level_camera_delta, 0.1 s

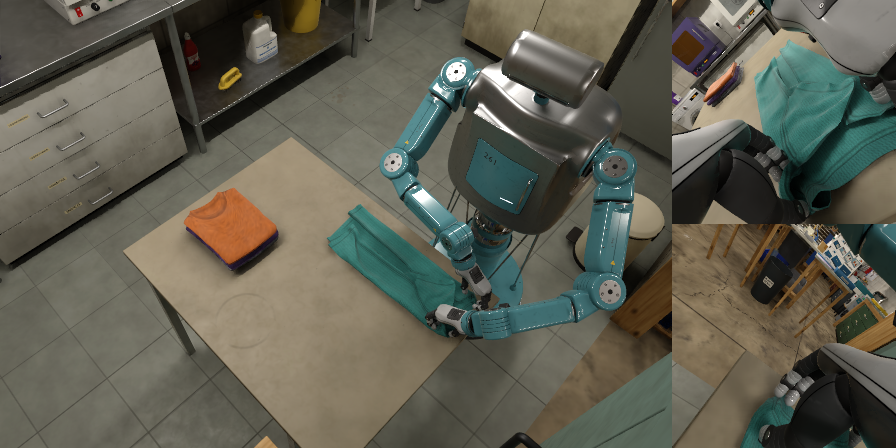R 424 1364 709, 0 100 0, 61 0 -79, 34, tips 15 22 124, 21 71 125, 4 72 125. L 332 1363 611, 0 100 0, 81 0 -59, 33, tips 15 -23 125, 21 -71 125, 4 -71 125. Base. Camera 1381, 2 82 57, 100 -2 0

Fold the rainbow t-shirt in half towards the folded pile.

R499504500500500500499t501501501i500500500m500500500 L500503500500500500501t500500500i500500500m500500500
